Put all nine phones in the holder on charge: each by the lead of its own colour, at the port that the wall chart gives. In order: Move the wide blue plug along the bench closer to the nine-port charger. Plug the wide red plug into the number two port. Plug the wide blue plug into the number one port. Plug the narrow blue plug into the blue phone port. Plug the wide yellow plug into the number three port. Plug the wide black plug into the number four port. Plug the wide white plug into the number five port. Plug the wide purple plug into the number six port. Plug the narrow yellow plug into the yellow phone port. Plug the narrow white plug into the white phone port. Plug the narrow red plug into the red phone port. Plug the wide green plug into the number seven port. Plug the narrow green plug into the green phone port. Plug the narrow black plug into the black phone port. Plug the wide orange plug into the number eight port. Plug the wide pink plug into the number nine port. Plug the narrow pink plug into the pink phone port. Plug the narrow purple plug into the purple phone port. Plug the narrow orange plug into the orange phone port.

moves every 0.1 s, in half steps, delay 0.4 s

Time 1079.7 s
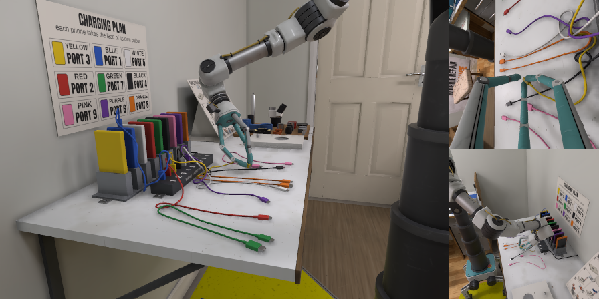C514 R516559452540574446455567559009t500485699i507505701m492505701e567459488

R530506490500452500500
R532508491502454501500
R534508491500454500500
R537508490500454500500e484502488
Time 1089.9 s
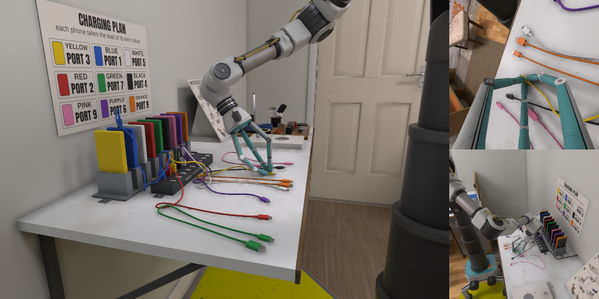C514 R530565449553581474427559535007t500496698i511507699m490507699e570461488

R503498502
R503488502
R500478503
R498472503
R499478502
hold
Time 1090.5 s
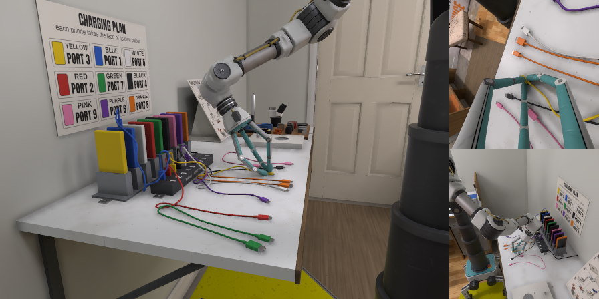C514 R530564450553581474427559535007t500496698i510508700m489508700e570460488

hold
hold
R502498504502500501500e492492501
R495488516506498515500
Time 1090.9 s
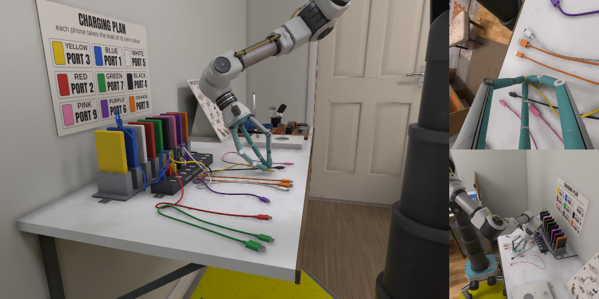C514 R529560450553581474427559535005t500496698i508508699m491508700e571459490

R489476532511498528500
R484468541514496541500
R484466541516496545500
R481468536515496546500
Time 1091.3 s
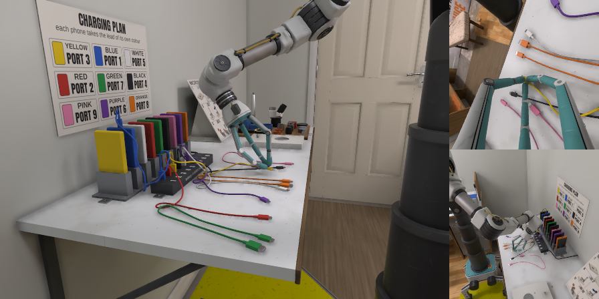C514 R529560451552582476426557535005t500496698i508508700m490508700e571457491

R479472532516496545500
R475478526516496545500
R475482524518496546500
R473484520517496548500
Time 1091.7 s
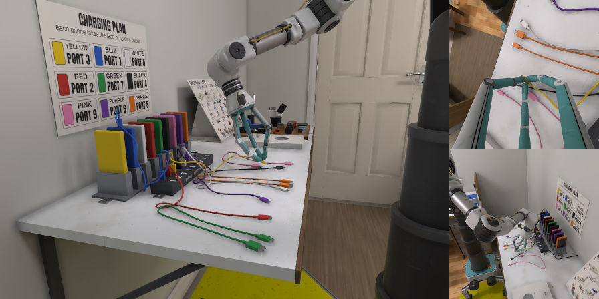C514 R524555458530594485414533538005t500496698i508508700m490508700e583450499

R471486518517496548500
R469490514515496546500
R469494512516496545500
R468500509516496545500
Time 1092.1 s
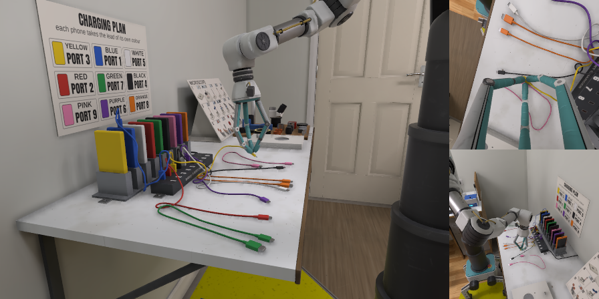C514 R519552463507600495408509538005t500496698i508508700m490508700e594446503

R468504509518496546500
R466512505517496548500
R463518502517496548500
R462526497517496548500e520546477
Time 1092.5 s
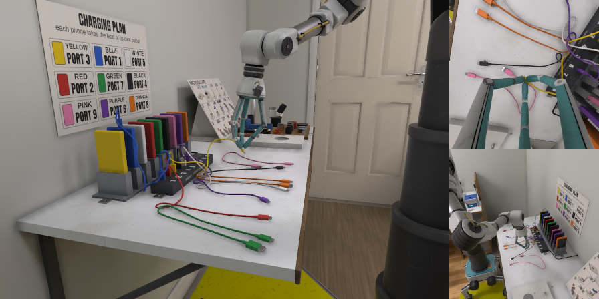C514 R511550466481598504408480535005t500496698i508508700m490508700e602445504

R460534493518496546500
R460540493516494545500
R460544493514494541500
R467542498511496528500
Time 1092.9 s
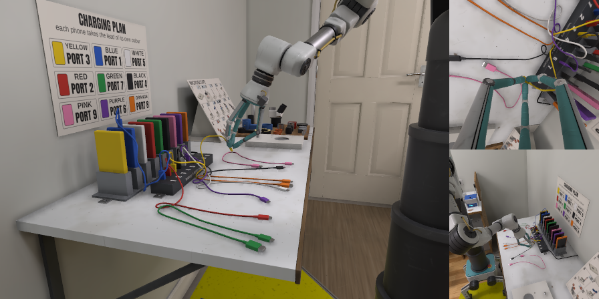C514 R503551468455588513417453530005t500496698i508508699m490509700e607451502

R474538501
R483524502502500507500
hold
hold
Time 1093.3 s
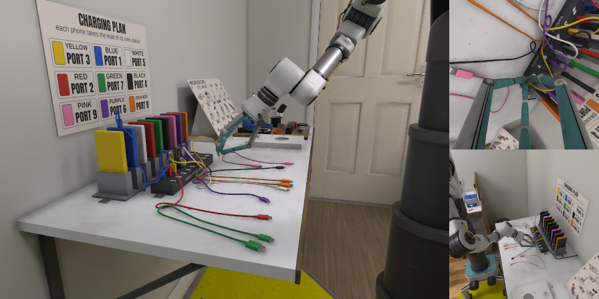C514 R495557467435573520430432522005t500496698i508508699m490508700e609461495

hold
hold
hold
hold
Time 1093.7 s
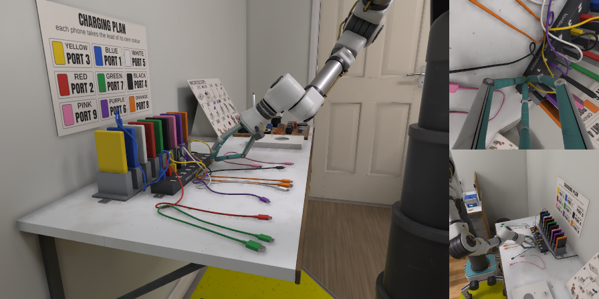C514 R491560467432570521433428521005t500496698i508508699m490508700e608464493

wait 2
R502502501504500515500
R500506503507500530500
R498508503506500532500e519530474
R489506504505498524500
R484502505
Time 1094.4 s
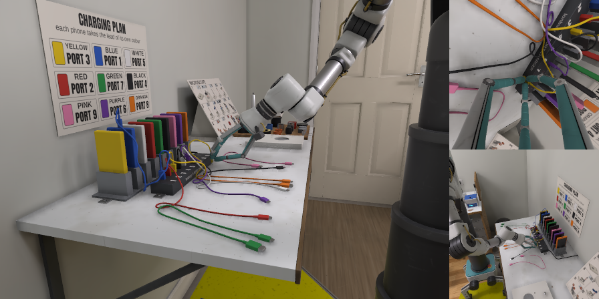C514 R491560468429567521436426520005t500496698i508508699m490508700e609465493

R485504504
R488502506
R487502508t500500501i502496500m504499499
Rt500499501i504495499m503498499
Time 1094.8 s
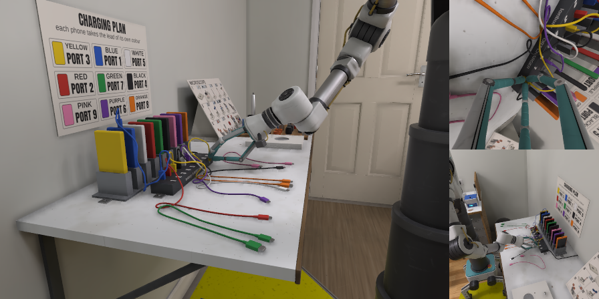C514 R489560468421557523446418518005t500496698i508507700m491508699e611469489

R488504506t500500502i504495500m502499500
R489504504t500501501m501500501
Rt500503499i500503501
Rt500505498i496507501
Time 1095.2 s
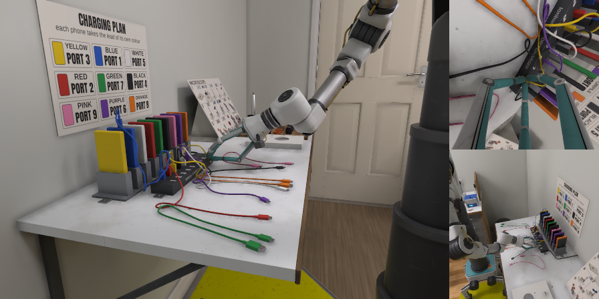C514 R488560469421556523446417518004t500495699i511502699m493505697e611469489

Rt500502498i495506500
Rt500503498i492506499m502499500
Rt500504497i504507499m495503499
Rt500506498i504506499
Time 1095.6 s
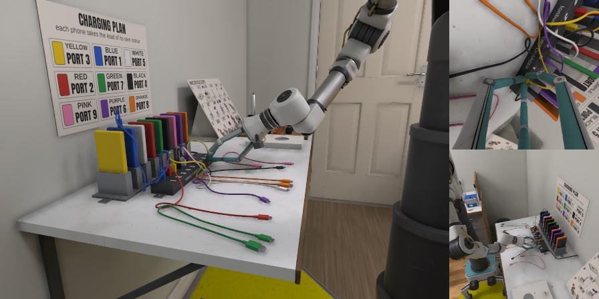C514 R488560469421557522446418518007t500495699i513505700m491505699e611469489

Ri506502499m496504499
Rt500507500i510501501m493505500
Rt500505501i507500502m492505501
Ri504500501m493504501
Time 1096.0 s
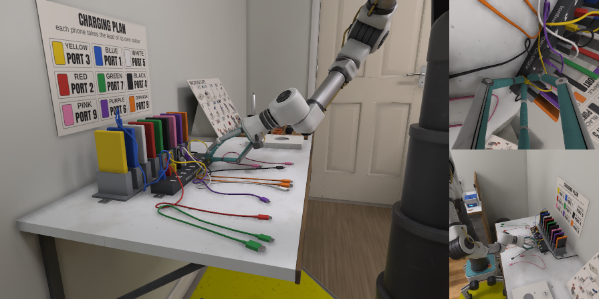C514 R487560469421557522446418518013t500495698i515511699m487508698e610469489

hold
Rt500504499m499500500
Rt500504497
Rt500503497
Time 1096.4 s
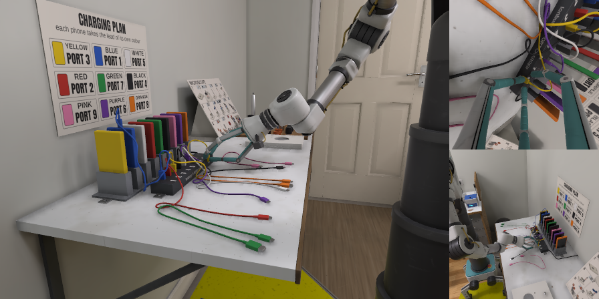C514 R488560468421557522446418518024t500496700i523510701m478513699e611469489

hold
hold
Rt500504499
Rt500505500
R492496504500502497500t500506500
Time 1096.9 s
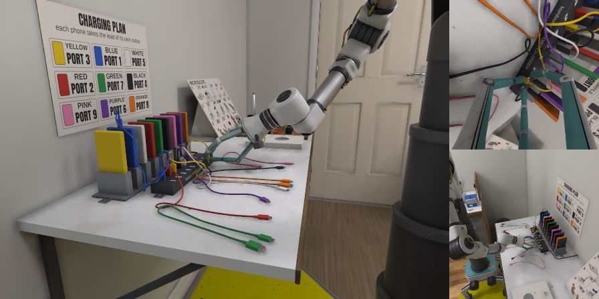C514 R487560469421557522446418518024t500496698i523510700m478513699e610469489

R489492504500502487500t500505501
R484486505500502477500
R479486504498502469500t500505499
R478486506498502466500t500507497
R475488506498502466500t500507496
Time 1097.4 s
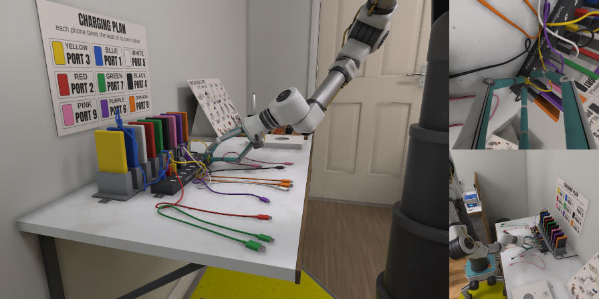C514 R488560469423560523443420518024t500495700i523510700m478513699e610469489

R478490506497500470500
R484492505500500480500
hold
hold
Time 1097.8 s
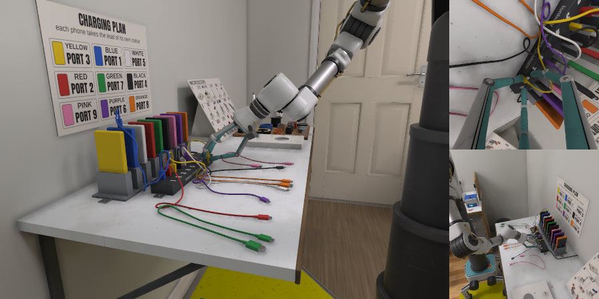C514 R486559469437575522428433520027t500491700i523510700m478513699e603465493

Rt500509497
hold
Rt500503497
Rt500501498
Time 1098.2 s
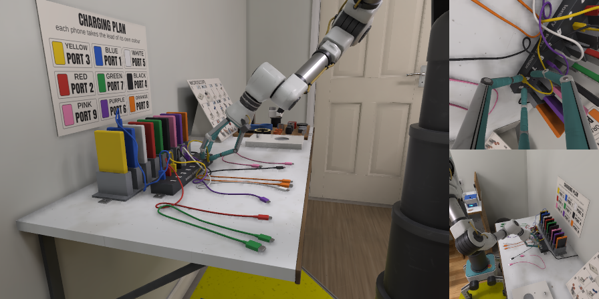C514 R486559469442579522424439520027t500491700i523510700m478513699e599463494

Rt500499498
R496500502499500502500t500501500
Rt500503501
R499500502t500504502
hold
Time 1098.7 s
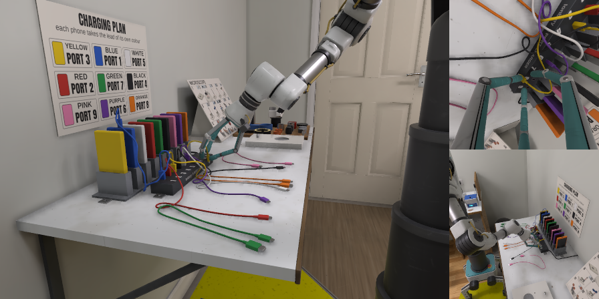C514 R485558469442579522424438520030t500487699i523510700m478513699e599463494

Rt500506500
Rt500508499
Rt500510497
Rt500510496
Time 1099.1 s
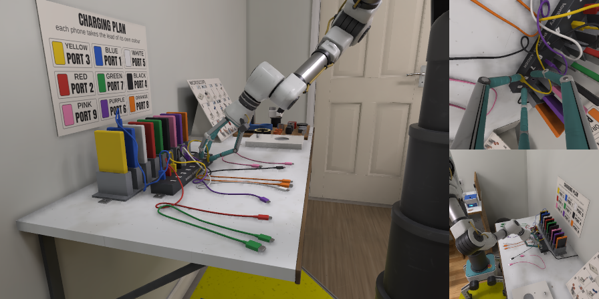C514 R485558469442579522424438521030t500486701i523510700m478513699e599463494

Rt500507497
Rt500506497
Rt500506497
R493498502501500496500
R488496503500500483500
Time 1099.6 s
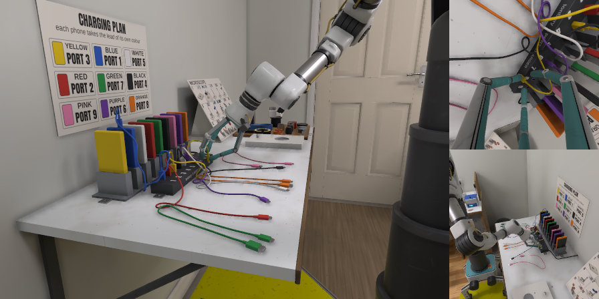C514 R486559469442579522424438521029t500488700i523510700m478513699e599463494

R482494504498502469500t500506499e435482504
R479494504497502460500t500506500e419478502
R480492503498502463500t500505501
R486494502498500476500
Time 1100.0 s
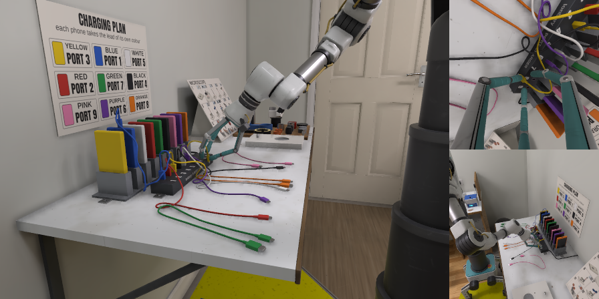C514 R485559469445580522422441521029t500488699i523510700m478513699e598462494

Rt500509498
Rt500513496
hold
R495500504500500500500t500513496
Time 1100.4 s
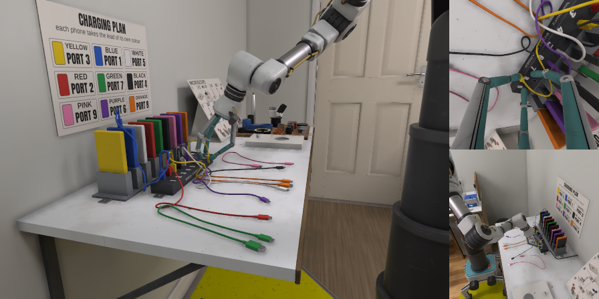C514 R484558469463591521412459523032t500484702i523510700m478513699e587459495

Rt500513496
hold
hold
Rt500513495
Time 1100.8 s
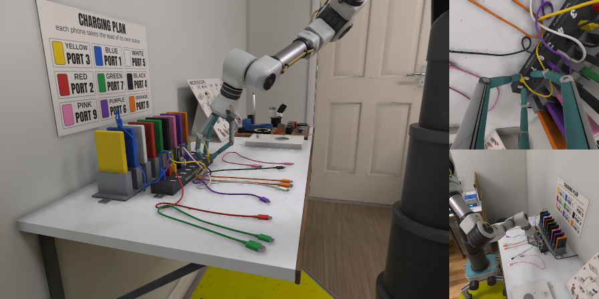C514 R484558469465591521411460523031t500486701i523510700m478513699e586459495

hold
Rt500513495
Rt500512496
Rt500510497
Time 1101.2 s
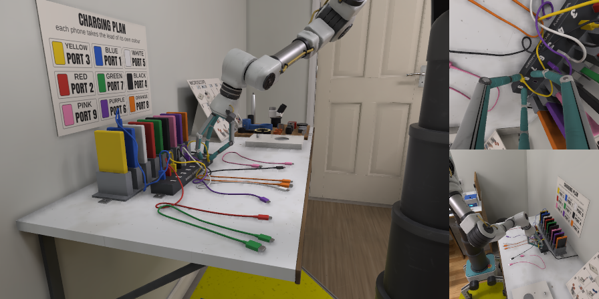C514 R485558469465591521411461523030t500487700i523510700m478513699e586459495

Rt500504499i490498499m506496501
Rt500506500i491498500m506497501
Ri492497500m506496501
Rt500508500i494497500m508496500
Rt500511497i495497499m507496499
